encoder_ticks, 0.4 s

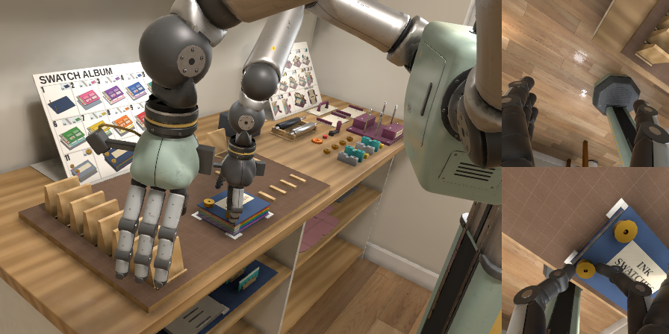R joints 111 3 -129 105 -49 11 -100, 460 -11 68, 1 -1 -100, 32 -95 1, 25, tips 0 -22 145, 23 102 129, 0 21 146, -23 103 129. L joints -25 141 13 107 -54 36 -133, 494 404 269, 0 0 -100, 0 -100 0, 126, tips 0 76 145, 23 -74 147, 0 -74 147, -23 -74 147. Torso joints 734. Base. Camera 355 875 610, 8 -90 -43, -98 -16 14
3309,2085,578,3238,1488,2173,906,25,0,-22,145,23,102,129,0,21,146,-23,103,129,1765,3647,2191,3267,1438,2455,531,126,0,76,145,23,-74,147,0,-74,147,-23,-74,147,734,0,0,2048

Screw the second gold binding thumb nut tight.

3310,2086,580,3240,1487,2171,802,5,0,-11,141,23,98,133,0,4,140,-23,98,133,1766,3648,2191,3267,1437,2456,530,126,0,76,145,23,-74,147,0,-74,147,-23,-74,147,733,0,0,2048
